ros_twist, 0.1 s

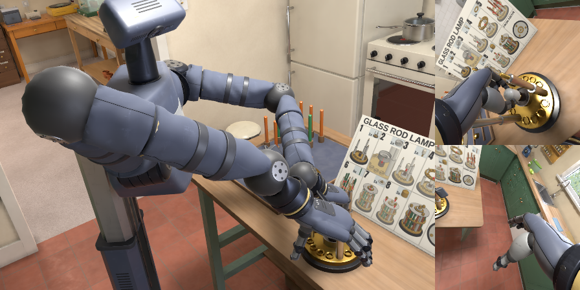R 413 -372 340, 0 0 -100, 100 0 0, 96, tips 15 -12 123, 21 106 124, 4 106 125, -13 107 122, -28 104 102. L 506 -22 111, -5 14 -99, -92 -38 -1, 14, tips 18 -28 124, 14 -68 126, 7 -45 63, -10 -43 56, -22 -42 51. Base. Camera 286 -917 892, -8 87 -49, 99 3 -11

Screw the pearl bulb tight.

right_twist: {linear: {x: 0.000, y: 0.000, z: 0.000}, angular: {x: 0.00, y: 0.00, z: 0.00}}
right_gripper: {position: 0.096}
right_thumb: {thumb_x: 0.000, thumb_y: 0.000, thumb_z: 0.000}
right_index: {index_x: 0.000, index_y: 0.000, index_z: 0.000}
right_middle: {middle_x: 0.000, middle_y: 0.000, middle_z: 0.000}
right_ring: {ring_x: 0.000, ring_y: 0.000, ring_z: 0.000}
right_little: {little_x: 0.000, little_y: 0.000, little_z: 0.000}
left_twist: {linear: {x: 0.000, y: 0.000, z: 0.000}, angular: {x: 0.03, y: -0.01, z: -0.63}}
left_gripper: {position: 0.000}
left_thumb: {thumb_x: 0.000, thumb_y: 0.000, thumb_z: 0.000}
left_index: {index_x: 0.000, index_y: 0.000, index_z: 0.000}
left_middle: {middle_x: 0.000, middle_y: 0.000, middle_z: 0.000}
left_ring: {ring_x: 0.000, ring_y: 0.000, ring_z: 0.000}
left_little: {little_x: 0.000, little_y: 0.000, little_z: 0.000}
cmd_vel: {linear: {x: 0.000, y: 0.000}, angular: {z: 0.00}}
